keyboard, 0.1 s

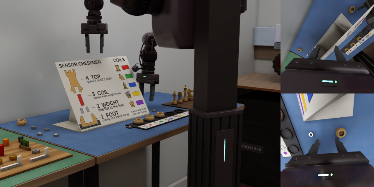R 32 378 1960, -6 100 -7, -75 0 66, 54. L -202 135 1827, 0 100 0, 99 0 -11, 50. Base. Camera 429, 0 18 98, 100 0 0

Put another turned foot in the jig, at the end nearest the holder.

R> a5 w2
